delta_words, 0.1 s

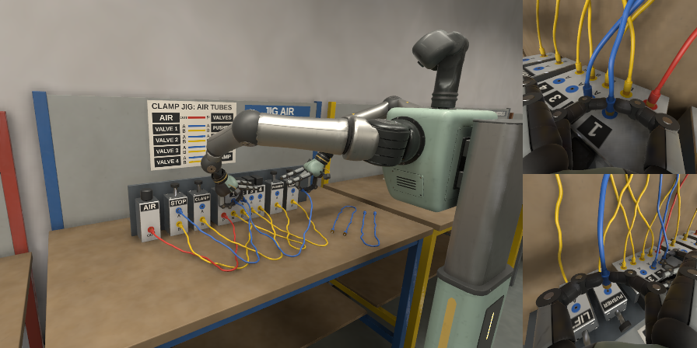R 178 373 1221, -51 86 -2, -74 -45 -50, 6, tips 0 -18 128, 23 102 130, 0 5 132, -23 103 129. L -88 432 1194, 38 81 44, -70 56 -44, 6, tips 0 14 127, 23 -101 130, 0 -10 129, -23 -103 128. Base. Camera 527, 1 25 97, 100 -4 0

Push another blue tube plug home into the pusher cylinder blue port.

R away 1 tipaway 0 close 6t500519488i500500500m500470473r500501499 L left 3 up 1 away 6 tipaway 0 close 6t500484489i500498498m500527479r500506506 B500500500
